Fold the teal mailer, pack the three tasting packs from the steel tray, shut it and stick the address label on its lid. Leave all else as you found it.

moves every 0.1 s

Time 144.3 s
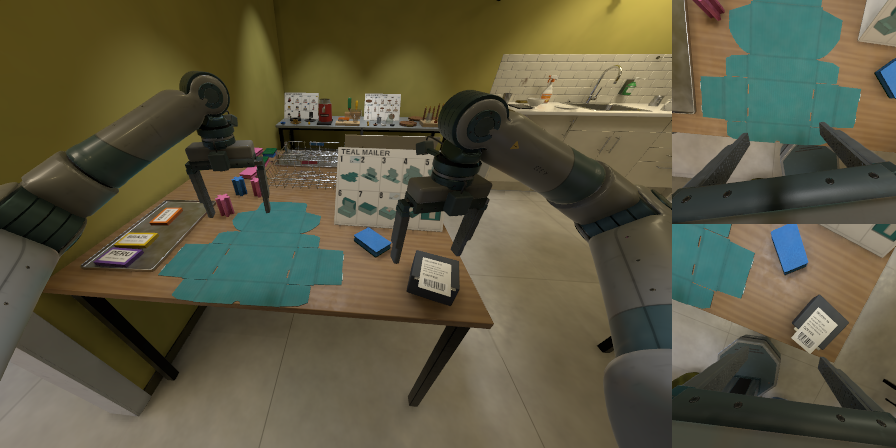C536 R551586338500600500599500516128e626555328 L441581372500600500599500517128e389549315 E491536

R500499499 L500499499
L500499499 E507501
E526504
E555509
E586513
E615518
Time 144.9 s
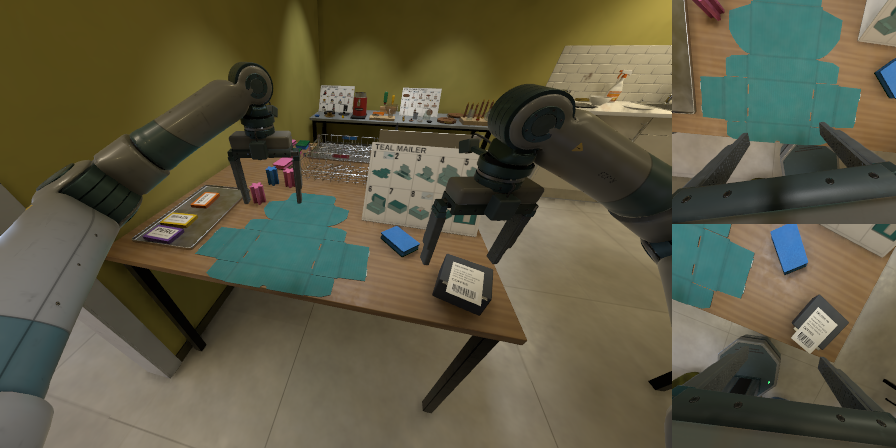C538 R571585327500600500600500498128e643555304 L469580381500600500600500498128e407548335 E502538

E638521
E653524
E660525
E659525
E649523
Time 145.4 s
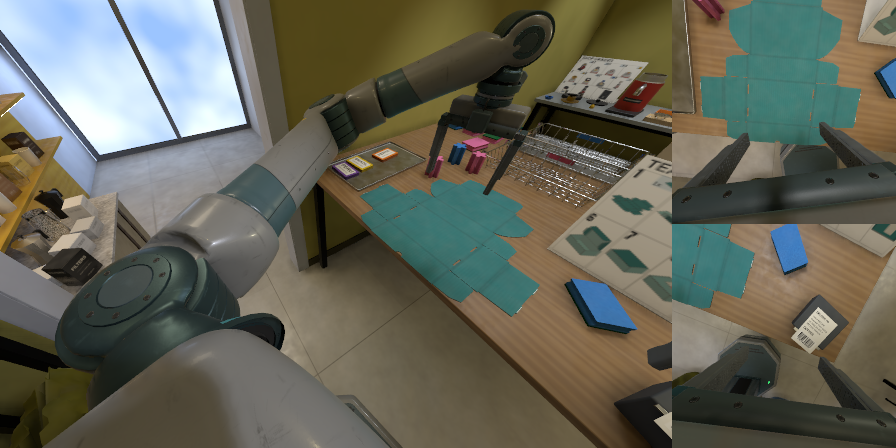C545 R621582251500600500568500427128e654552183 L588578362500600500568500427128e512546373 E547545

E631520
E605516
E574512
E542507
hold
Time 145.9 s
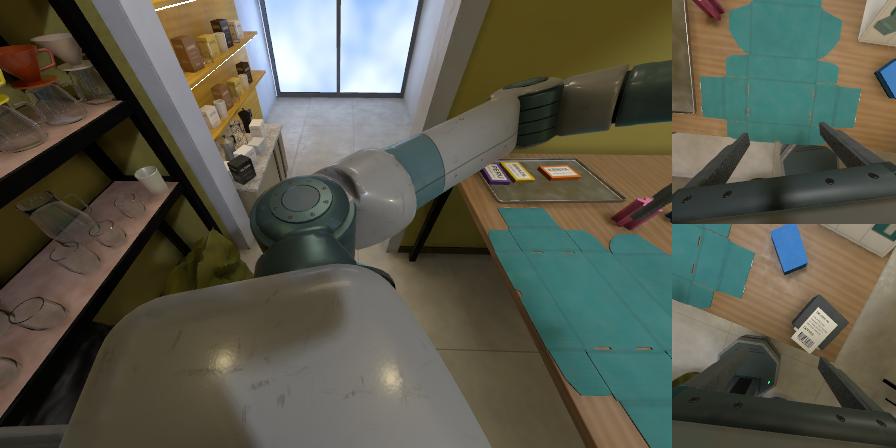C550 R614581188500600500520500402128e608551113 L644576300500600500520500402128e585544349 E579550

hold
hold
hold
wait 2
E497500
E481500
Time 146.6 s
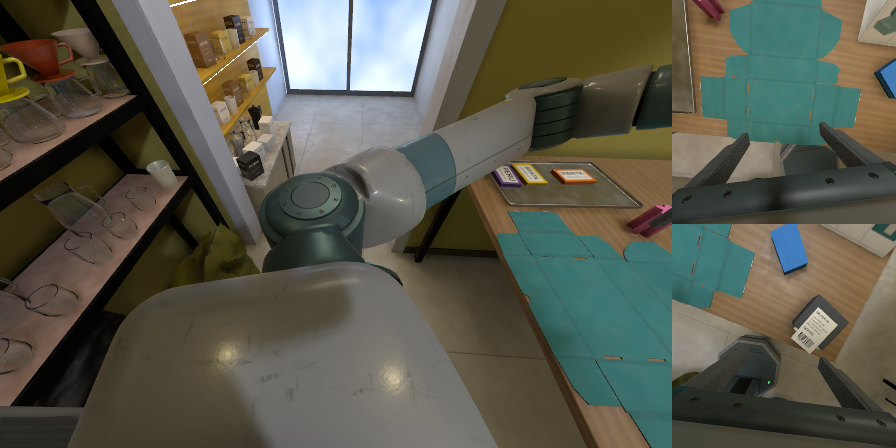C550 R614581187500600500519500402128e606551111 L645576298500600500519500402128e587544348 E580550

E455500
E423500
E392500
E367500
E350500
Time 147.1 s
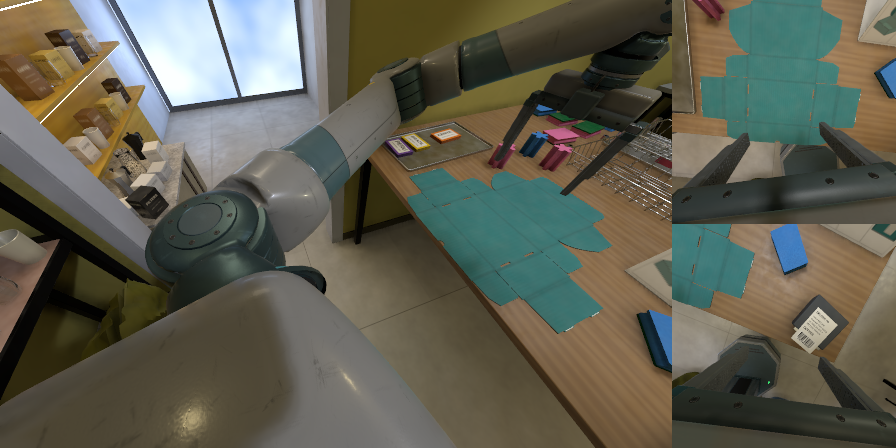C550 R622581244500600500563500422128e651551174 L597576357500600500563500422128e521544374 E551550

E344500
E347500
E360500
E382500
E412500
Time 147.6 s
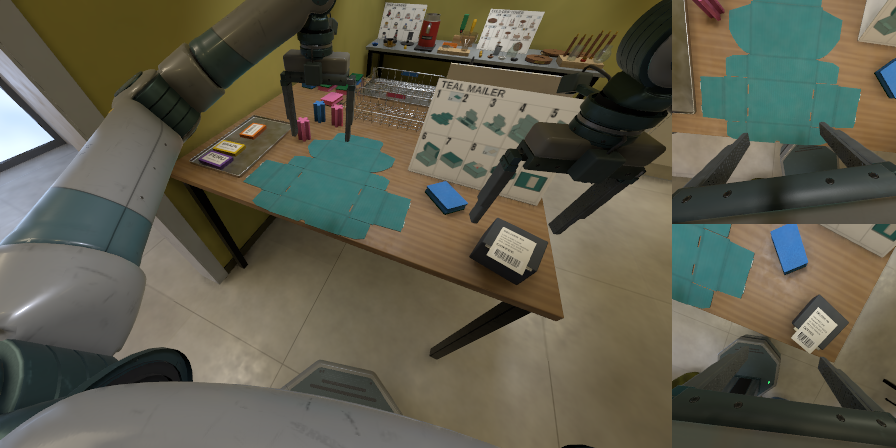C550 R581581322500600500599500487128e650551291 L485576387500600500599500487128e419544347 E508550

E446500
R499499499
hold
hold
hold
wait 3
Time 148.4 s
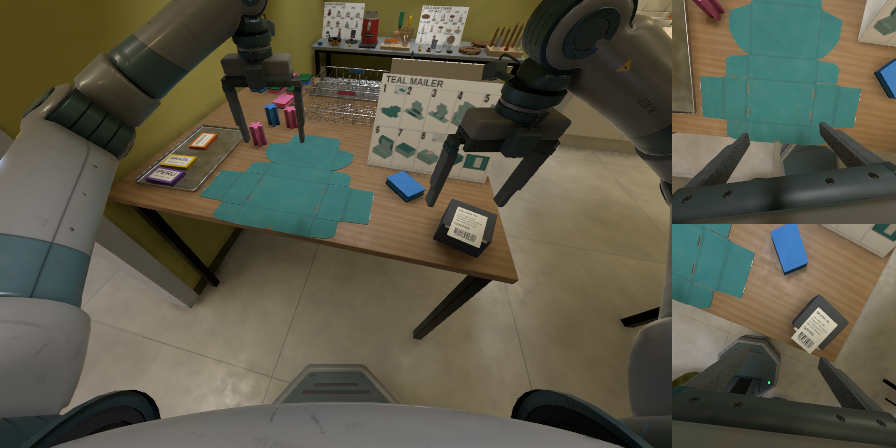C550 R568581332500600500600500501128e640551310 L464576383500600500600500501128e404544334 E500550

B500506497
B500516492
B500529486
B500541481
B500551477
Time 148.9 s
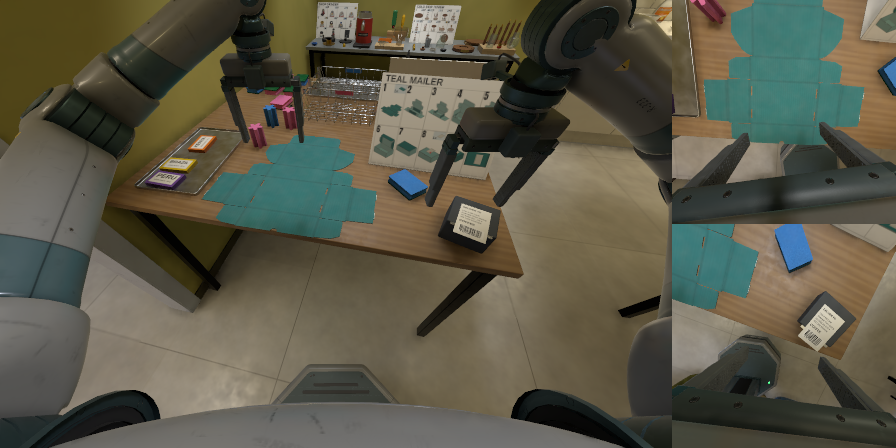C550 R567581332500600500600500501128e639551311 L463576383500600500600500501128e402544334 E500550

B500557473
B500562470
B501564469
B501564469
B500561471
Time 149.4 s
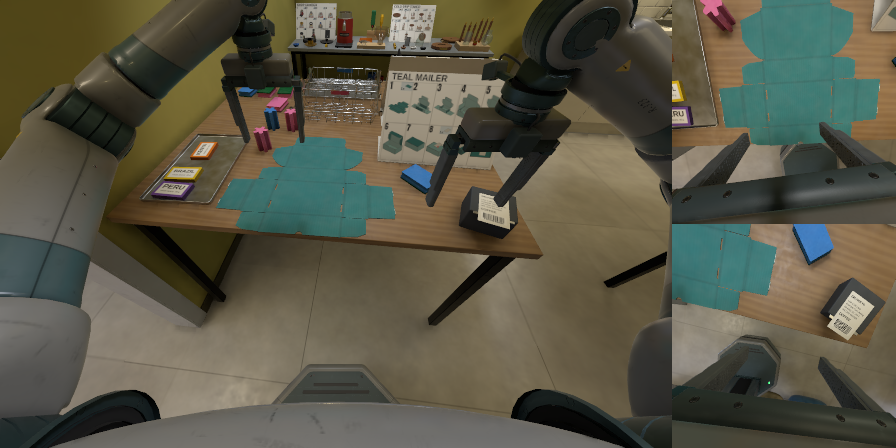C550 R568581332500600500600500501128e640551311 L464576383500600500600500501128e404544334 E500550

B500556474
B500547478
B500537482
B500526487
B500514493
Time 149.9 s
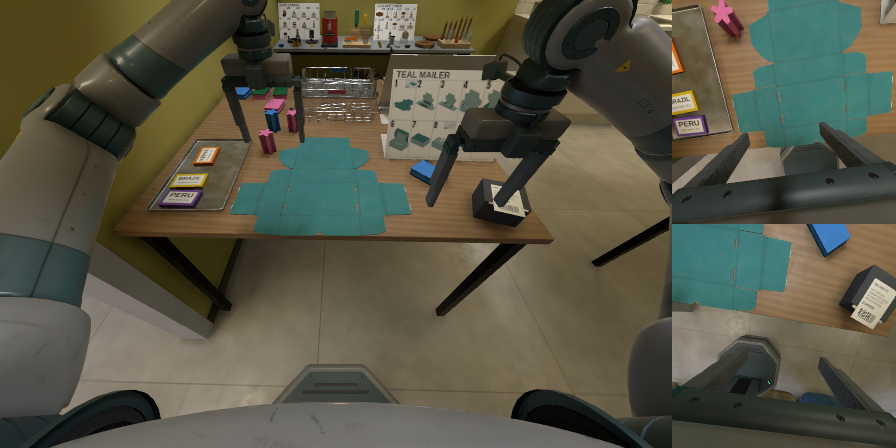C550 R568581332500600500600500501128e641551311 L464576383500600500600500501128e405544334 E500550

hold
hold
hold
hold
hold
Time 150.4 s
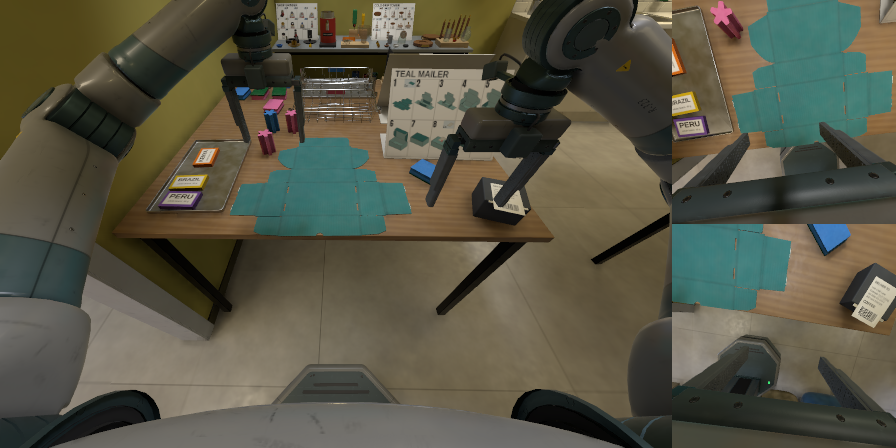C550 R568581332500600500600500501128e640551310 L464576383500600500600500501128e404544334 E500550

R499498499
R500494499e499496501 L500494499e502496501
R500487499e499489501 L500486499e502488501
R499478499e499480501 L500477498e502479501
R499471498e499474501 L499471498e502473501
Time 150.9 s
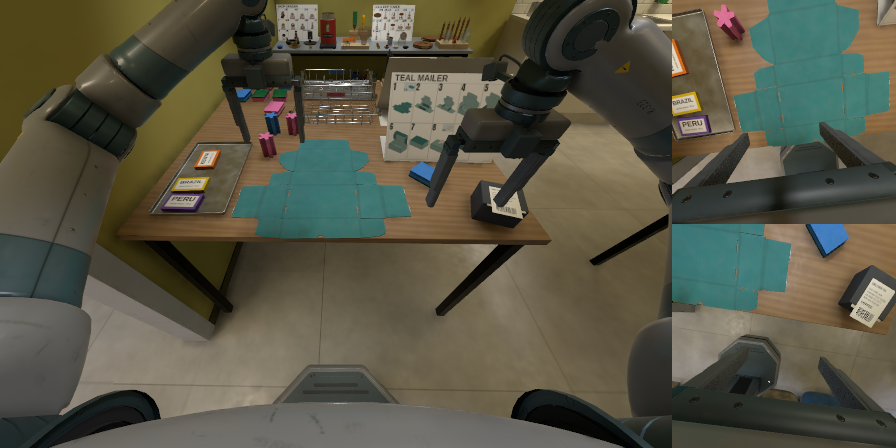C550 R568581331500600500600500501128e640551310 L464576383500600500600500501128e404544334 E500550

R499465498e498469502 L499465498e503469501
R499464499e498469502 L499465499e503468501
R499468499e498471502 L500468499e502471501
R499471499e499474501 L499472499e502472501
R500473499e499475501 L499473499e502474501
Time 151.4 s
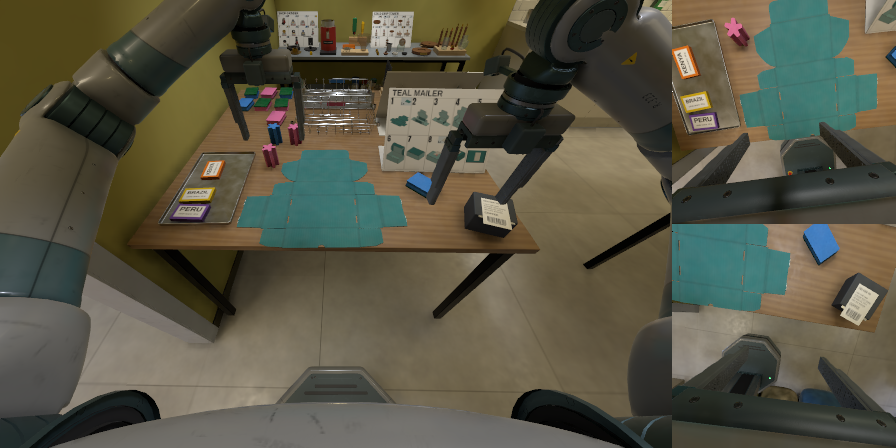C550 R568579331500600500600500501128e640550311 L464575383500600500600500501128e404543334 E500550

R500475499e500476500 L499475499e501475501
R499481499e501480499 L499480499e501479501
R499489499
hold
L500499499
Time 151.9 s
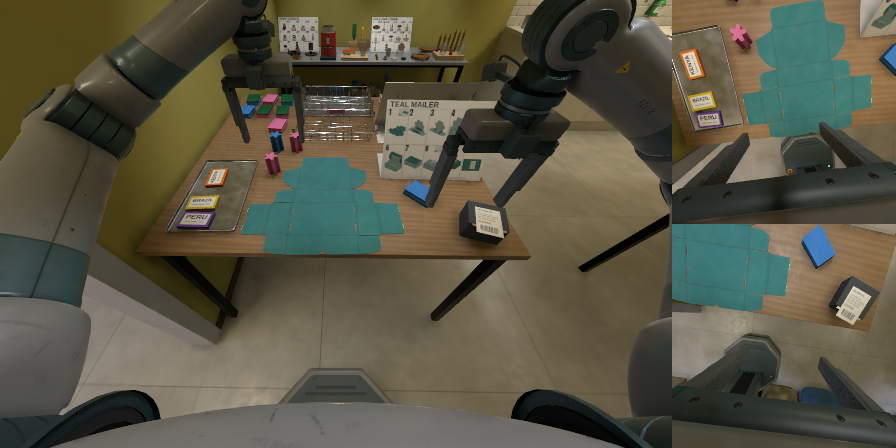C550 R568581332500600500600500501128e640551310 L464576383500600500600500501128e404544334 E500550

hold
hold
hold
R485509509500500500497e492494508 L501514488504500500488e486499494
R471521521500500500490e484487515 L503530479508500500476e471496487
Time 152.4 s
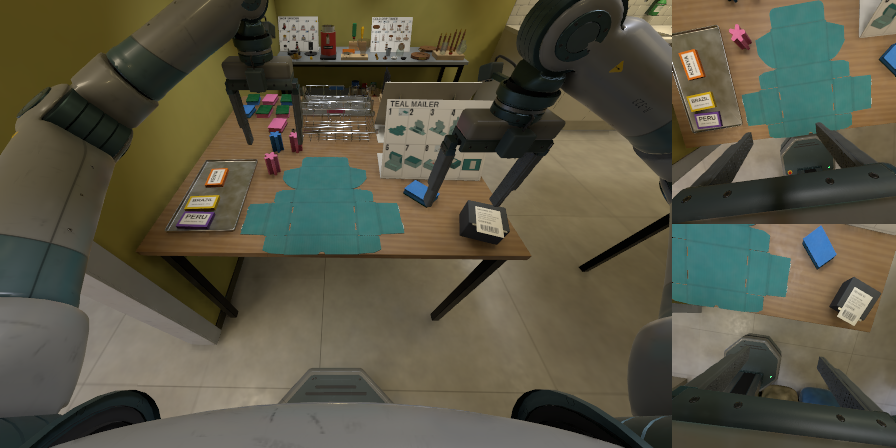C550 R565582333500600499600500501118e639550311 L465579381499600502600501501104e402544334 E500550

R461528530500500500496e478480520 L502543471510500500500e464494483
R459528533e475478521 L502545469510500499487
R462527534501500500497 L503546467510500499500e474514487
R464528535501500500493e468502526 L504546465510500499488
R463528534 L505545464510500499500
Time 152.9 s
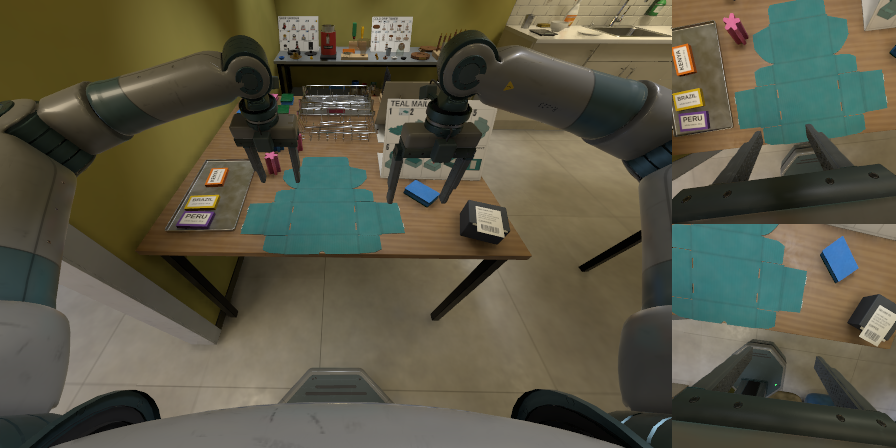C550 R549595348501600499600499501114e629544321 L467599368499598519600501501079e389546327 E500550

R461528533501499501497 L505544464509500499488
R459529532 L505545465509500499500
R459529533502500500496 L506544468510500500488
R459529534 L505544470510500500500
R459530535501500500497 L504544471510500500488
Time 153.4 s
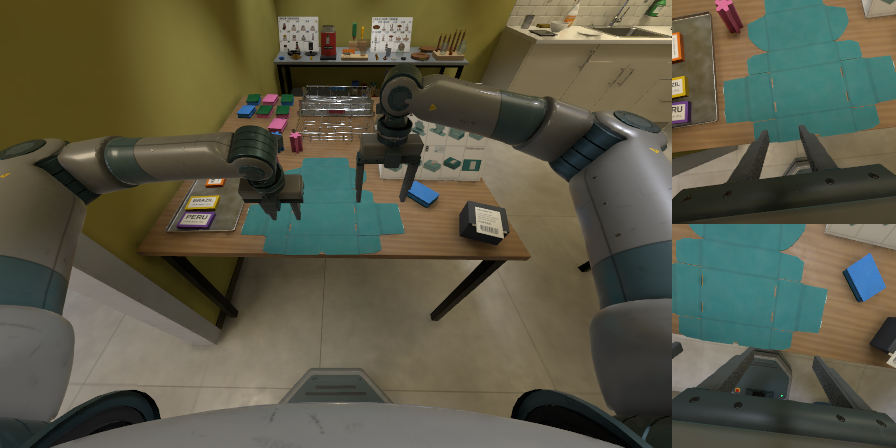C550 R531609363501600499600499501104e611551332 L469620354499594534600500501044e385559324 E500550

R459530534 L504541474511500500500
R459530533501500501496 L505538478511500500489
R461530531 L507535481512500500500
R465530530 L508534483512500500489
R471531526 L509534483512500500500e513536499
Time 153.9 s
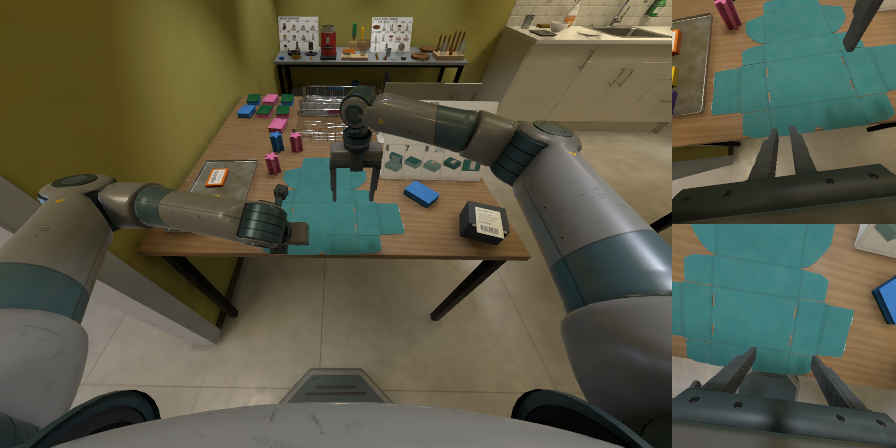C550 R515622377501600499600499501100e592558339 L472637345499587550600500501022e388575323 E500550

R476532522502500500496 L507534483512500500489
R481532518 L507533482512500500500
R483531516 L506532483511500500500
R485530515 L505530487510500500500
R487529514501500501496 L504528493508500500496e508526493
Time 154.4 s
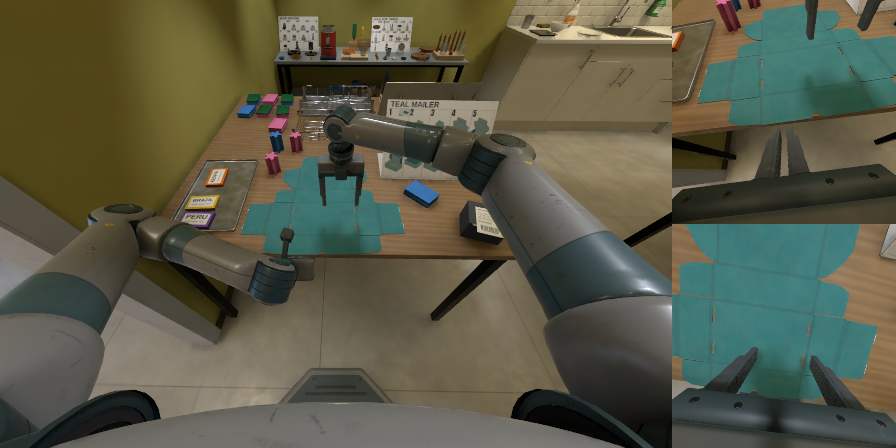C550 R506636385501600500600499501092e579565341 L474651339499577564600500502003e394592321 E500550

R487529513 L503526497507500500500
R486529513 L503525499506501500495
R485530513 L502524500506501500500
R485529511 L501523500505500500500
R490520507 L500515500504500500500e502508495
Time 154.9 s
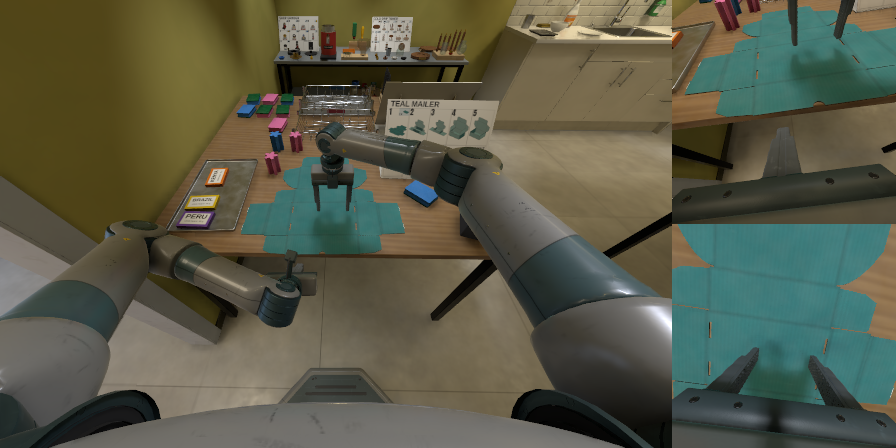C550 R500649391500600499600500501092e569572341 L475662339499571570600500501000e396601317 E500550

R496510503501500500503
hold
R501499499500500500495 L501499499
hold
hold
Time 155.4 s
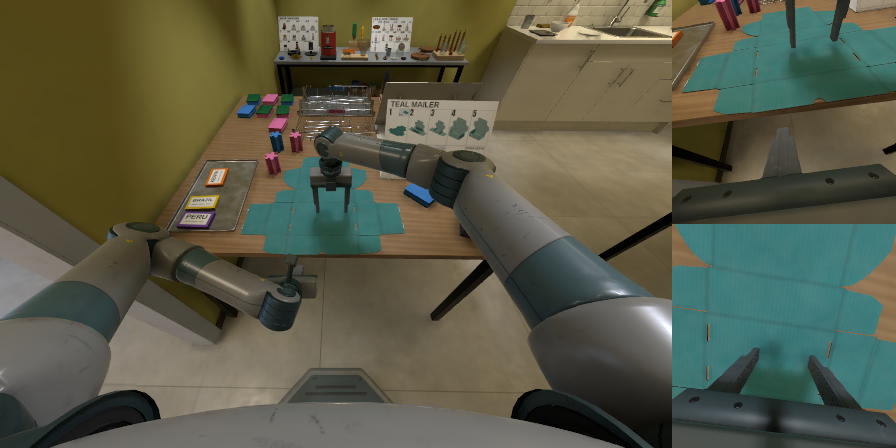C550 R499651392500600500600500501090e567573341 L475663339499570571600500501000e396602317 E500550

hold
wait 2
R502498498 L502498499
R502497498
hold
hold
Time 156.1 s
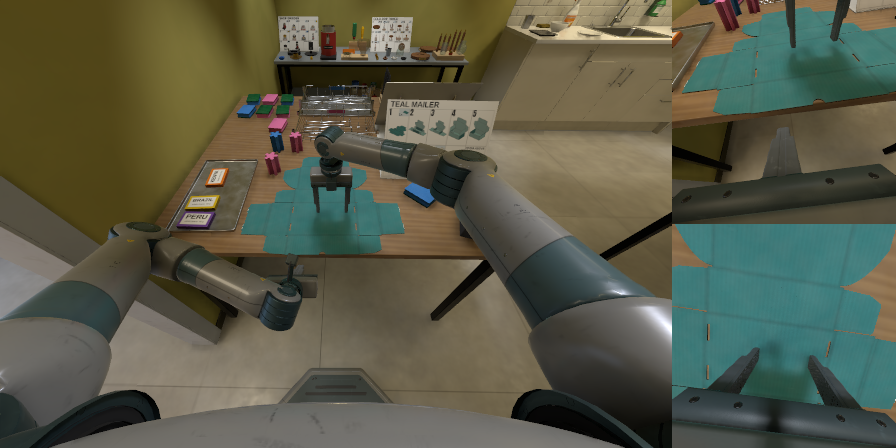C550 R500650391500600500600500501090e567573341 L475663339499570571600500501000e397602317 E500550

hold
R500503499
R500506499
R500509499
R501508499
R501507498
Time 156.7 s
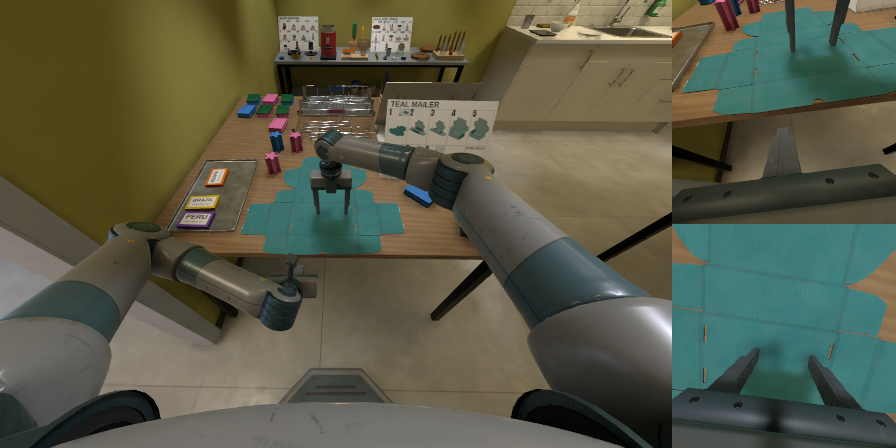C550 R499654391500600500600500501090e567575340 L475663339499570571600500501000e397602317 E500550

R500505498
R500503499
R500502500
R501502500
hold
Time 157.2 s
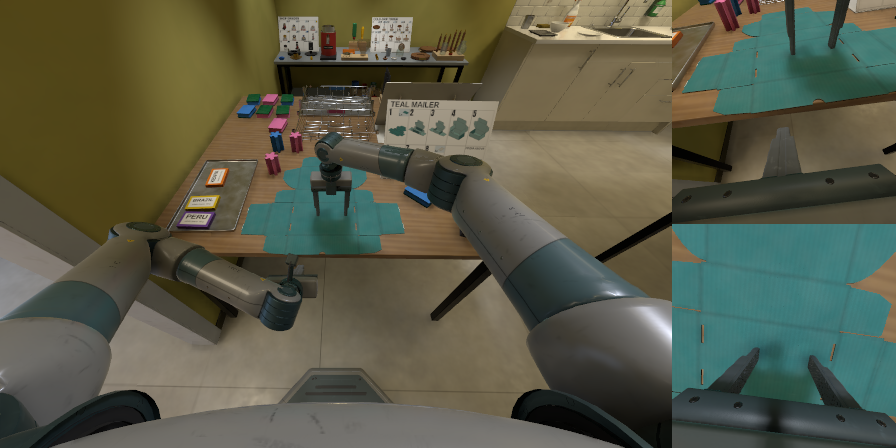C550 R499655392500600500600500501090e566576340 L475663339499570571600500501000e397602317 E500550

hold
R501502498
R501502497
R501502494
R501503492
R501502490
R501502488
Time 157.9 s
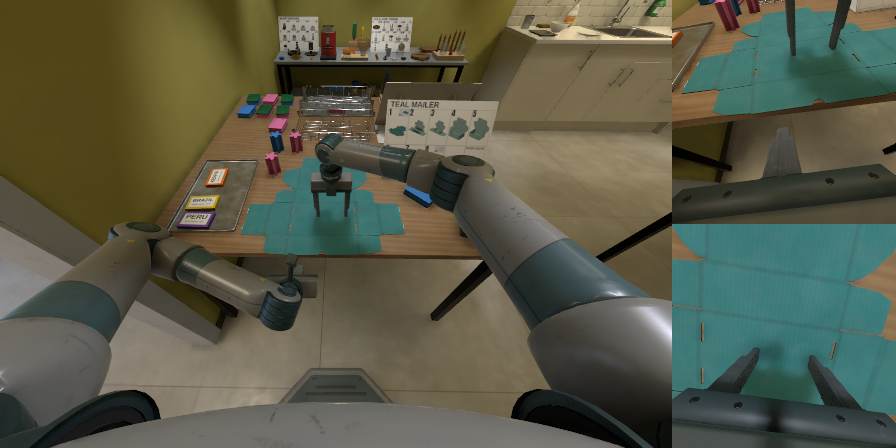C550 R499655390500600500600500501090e568576340 L475663339499570571600500501000e397602317 E500550

R501502488
R501503488
R501502488
R501502487
R501502487
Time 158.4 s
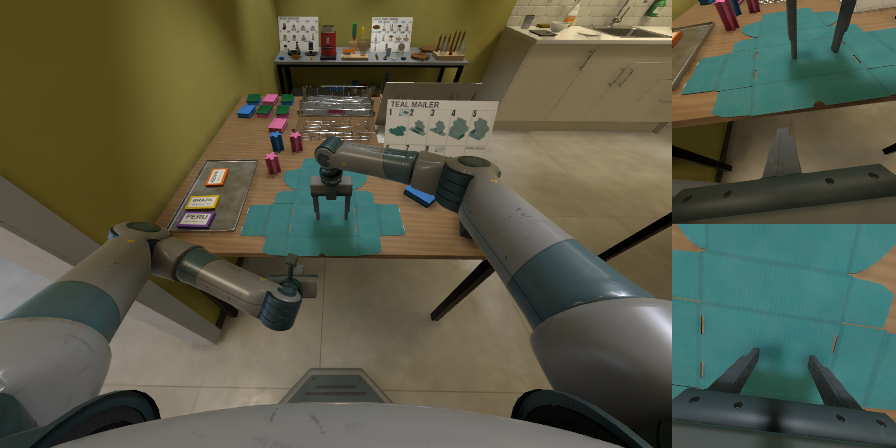C550 R499655386500600500600500501090e571576340 L475663339499570571600500501000e397602317 E500550

R501502488
hold
hold
hold
hold
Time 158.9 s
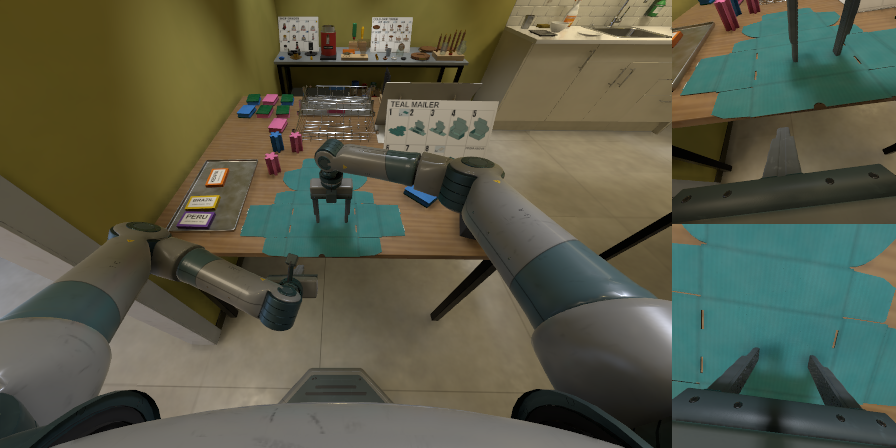C550 R499655383500600500600500501090e572576340 L475663339499570571600500501000e397602317 E500550

L501498503
L501496507
L501495510
L501495510
L501495509
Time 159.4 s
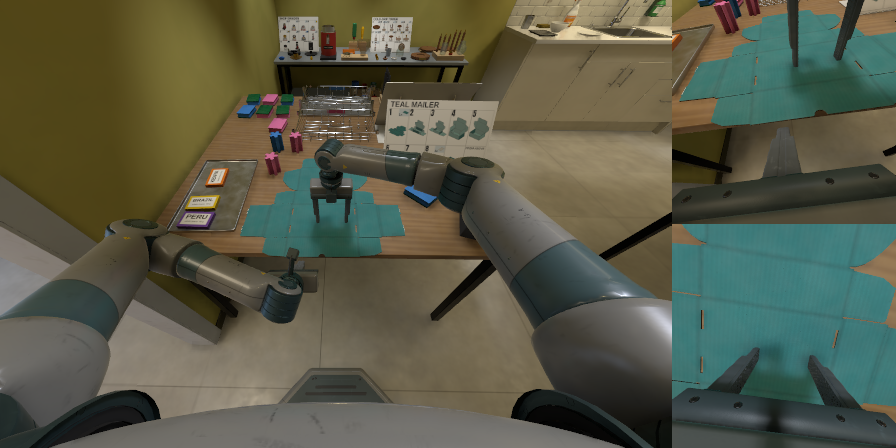C550 R499655383500600500600500501090e572576340 L475662342499570571600500501000e396600318 E500550

L502494507
L502491505
L501488503
L500484503e499488506
L499481503
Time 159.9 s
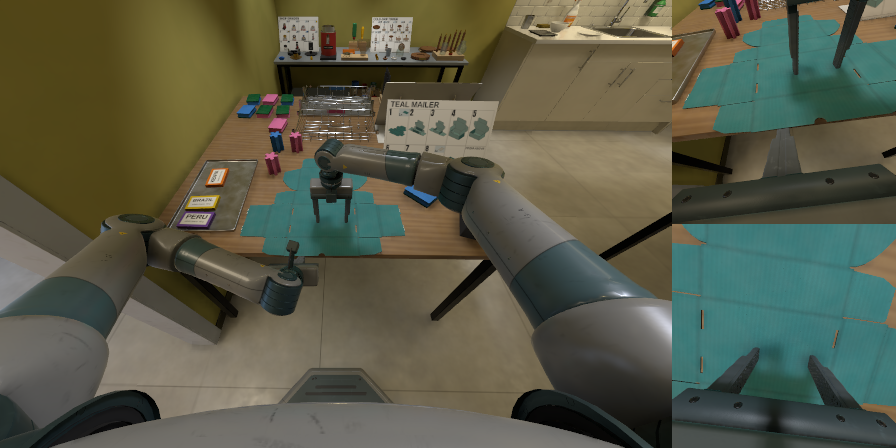C550 R499655383500600500600500501090e572576340 L476657345499571571600500501000e396598319 E500550

L500479506
L500479509
R500502498500499500500 L500480513
L501482516
L501484518e497483506
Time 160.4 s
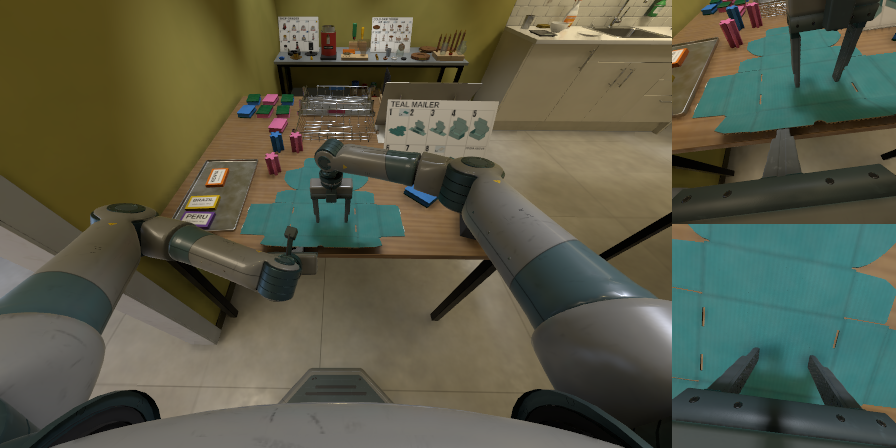C550 R499655383500600500600500501090e572576340 L475649349499571570600500501000e395592321 E500550

R501502497 L501485519
L501487518
L502488516
R501502498 L502490515
L502491516
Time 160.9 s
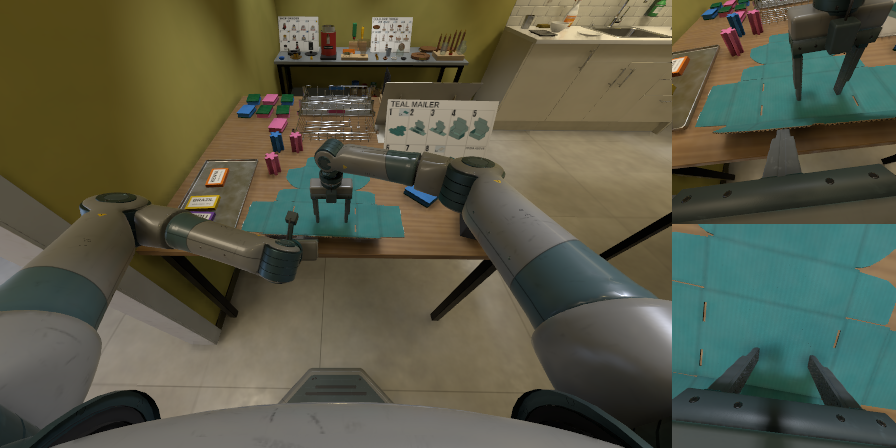C550 R499655383500600500600500501090e572576340 L476645355499571570600500501000e394586323 E500550

L501492517
L500493518
L500496517e498491502
L501498517
L501499517
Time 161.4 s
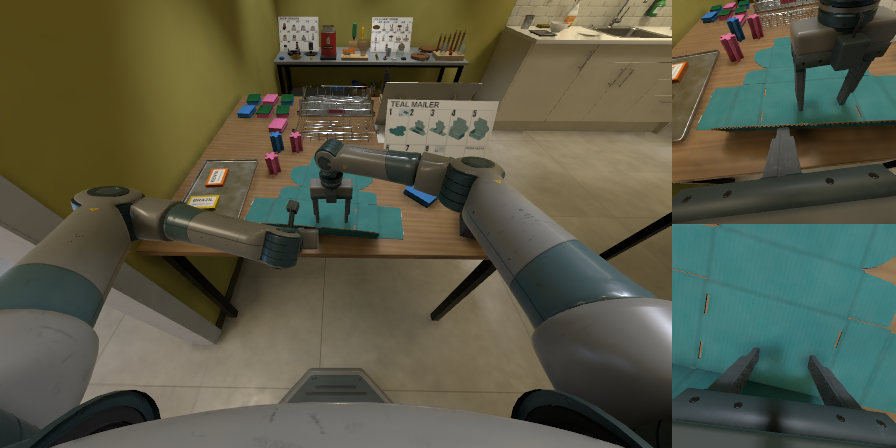C550 R499655383500600500600500501090e572576340 L476644363499571571600500501000e393583324 E500550

L501501516
L500501514
L501503512
L500504509
L500504507
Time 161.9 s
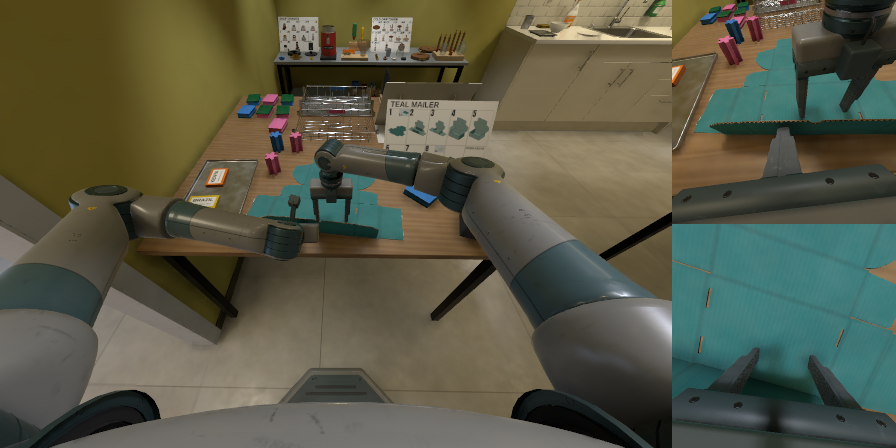C550 R499655383500600500600500501090e572576340 L476644368500570571600500501000e393582324 E500550

L500503503
L500502500
L500499495
L501496489
L501494483e502499501
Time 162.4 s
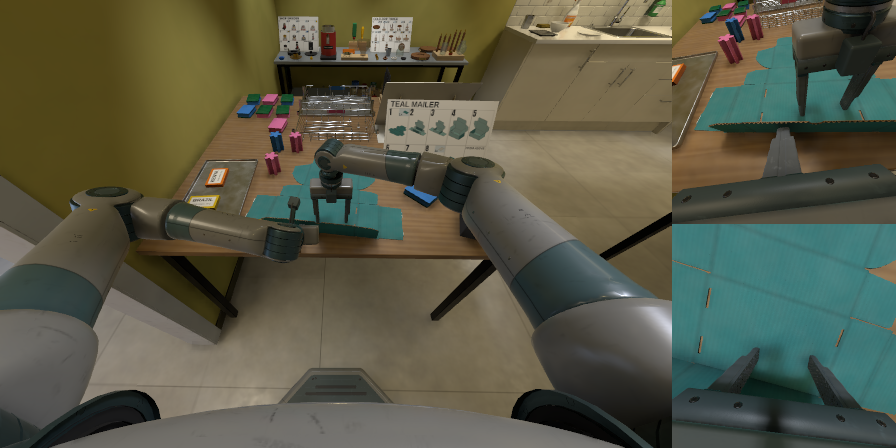C550 R499655383500600500600500501090e572576340 L475644365499571571600500501000e393583324 E500550

L502493478
L502497475
L501501474
L501506475
L501508478e504511498
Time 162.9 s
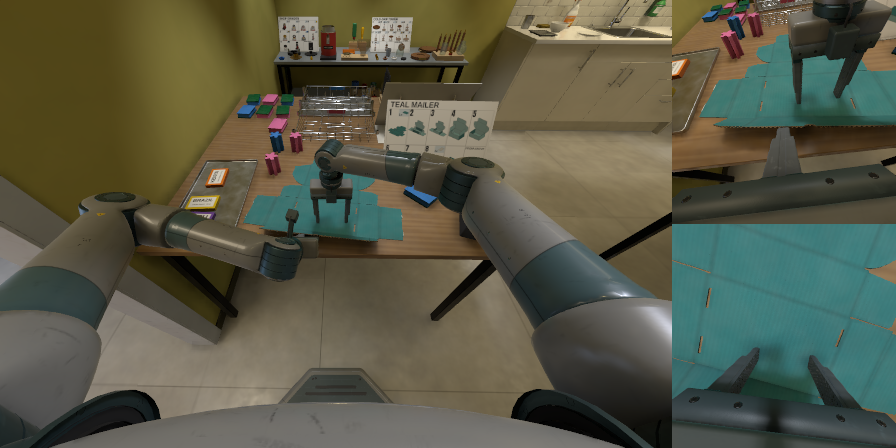C550 R499655383500600500600500501090e572577340 L476645355499570571600500501000e394586323 E500550

L501507485
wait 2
L500499499
hold
L500499499500501500500
R500499498 L500500500500505500500
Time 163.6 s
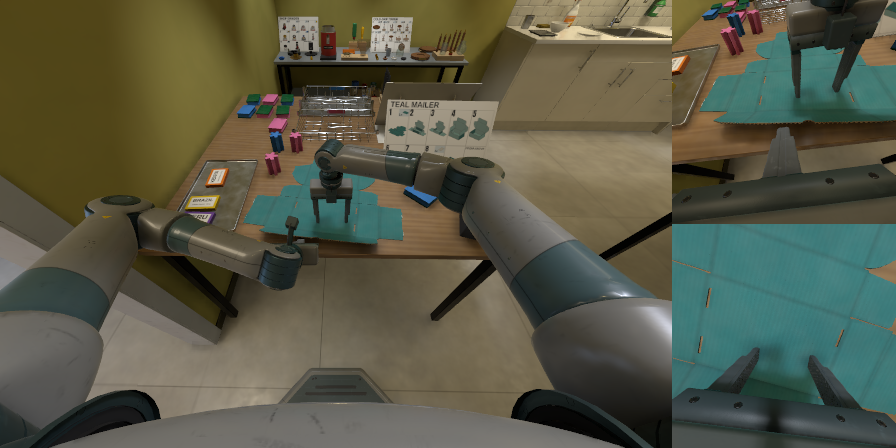C550 R499655383500600500600500501090e572576340 L476646353500570571600500501000e395588323 E500550

R500496499500500500503 L500501500500511500500
R499495502500501500500 L499502501500515500500
R497494507500502500507 L499502501500516500500
R494495511500504500500 L499502500500516500500e473483488
R492497515500505500506 L500503500500516500500
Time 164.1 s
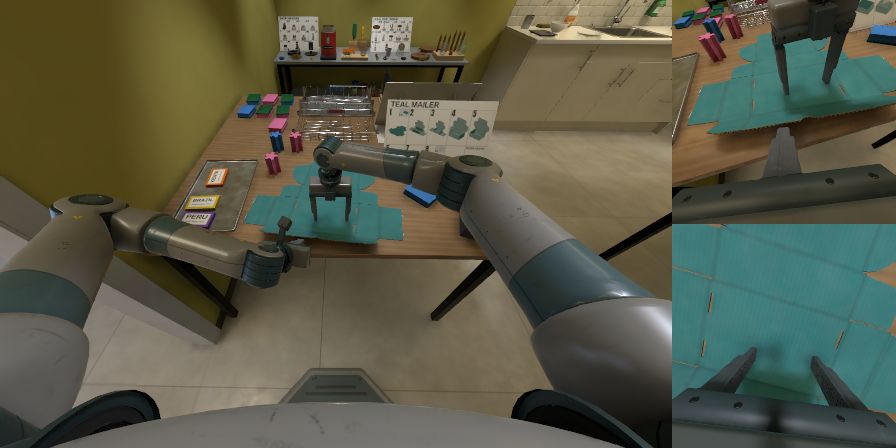C550 R498654385500600500600500499100e570576340 L476647353513570570598500481000e385583319 E500550

R491498517500506500500 L500503500500515500500
R490498518501507500506 L501503500500514500500
R491499516501506500500 L502502499500510500500
R492500514501505500500 L503501500500507500500
R495502510500504500500 L505499501
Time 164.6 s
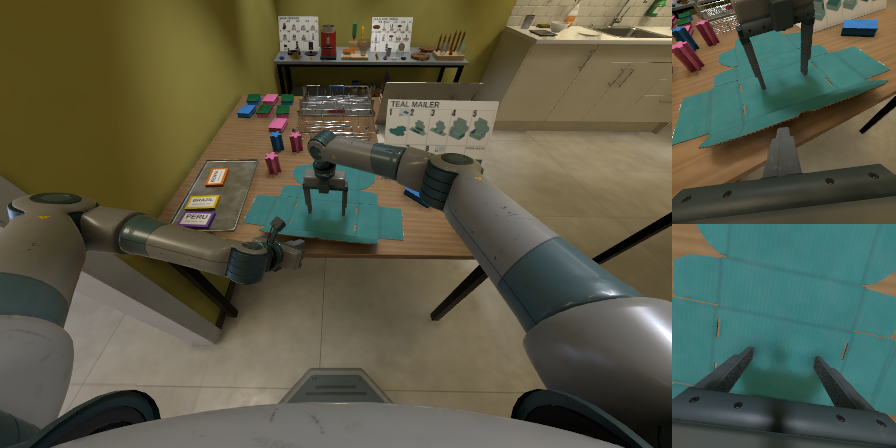C550 R494654392500600500600500490112e561575340 L476649353526570566593500464000e378579314 E500550

R497503506 L505499501
R499505502 L505499501
R500505500 L505499501
R501506499 L505499500
R501507499 L505499500
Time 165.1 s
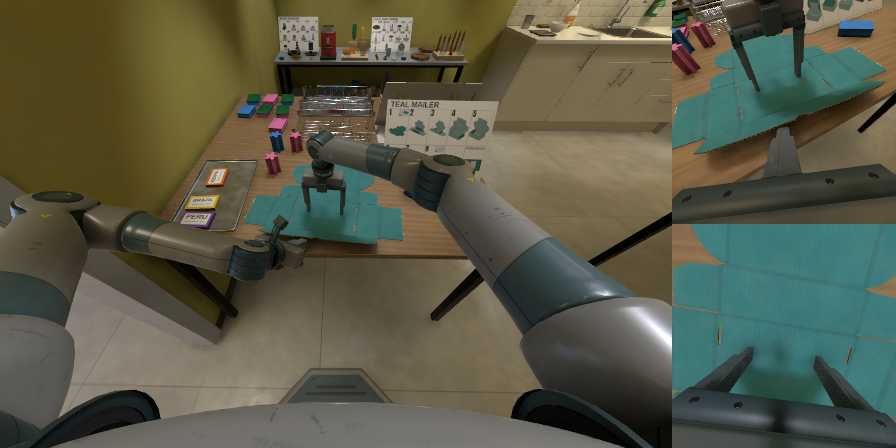C550 R493655394500600500599500488112e558575340 L477649354527570566593500462000e378579316 E500550

hold
hold
R501507499
hold
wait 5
L501495504e502493504
